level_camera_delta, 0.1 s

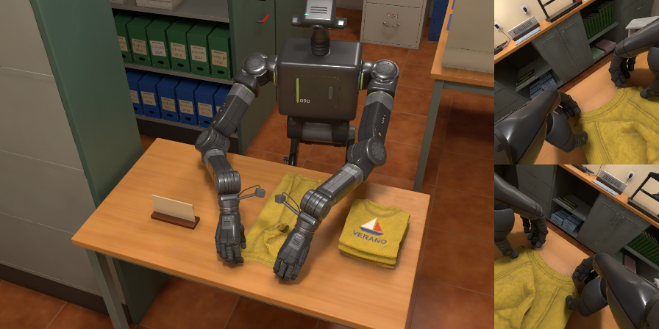R -78 1242 1083, 21 98 0, -23 5 -97, 38, tips 15 21 124, 21 73 125, 4 73 125, -13 73 121, -28 76 109. L 48 1242 1027, -16 98 15, 50 -5 87, 38, tips 15 -20 124, 21 -73 125, 4 -73 125, -13 -74 121, -28 -76 109. Base. Camera 1260, -3 64 77, 100 5 0

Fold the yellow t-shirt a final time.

R501502501500500500499t500500500i500500500m500500500r501501500l500500500 L500502501500500500501t500500500m500499500r500500500l500500500
